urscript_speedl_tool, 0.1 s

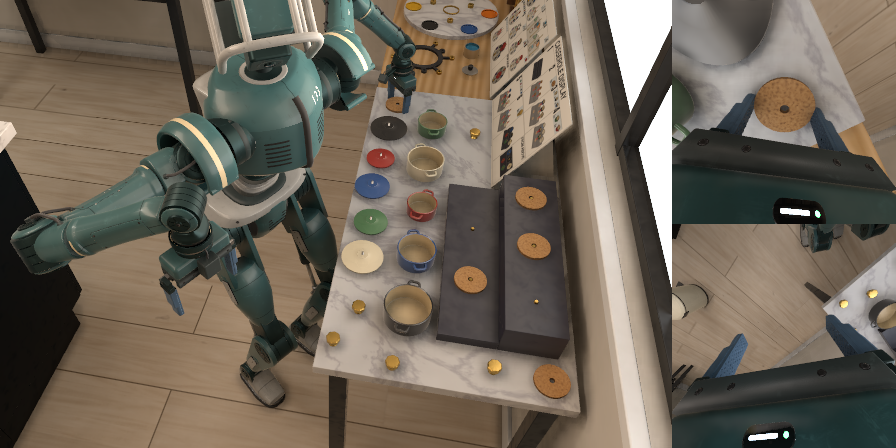R -226 866 611, 0 100 0, 68 0 73, 110. L 216 1203 1596, 0 100 0, -49 0 87, 77. Base. Camera 1216, 1 75 66, 100 -1 0

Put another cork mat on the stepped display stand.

speedl(in_tool([0.000, 0.000, 0.000, 0.00, 0.00, 0.00]), a=5) # right
rq_move(0) # right
speedl(in_tool([0.000, 0.000, 0.000, 0.00, 0.00, 0.00]), a=5) # left
rq_move(91) # left
set_base([0.000, 0.000, 0.00])
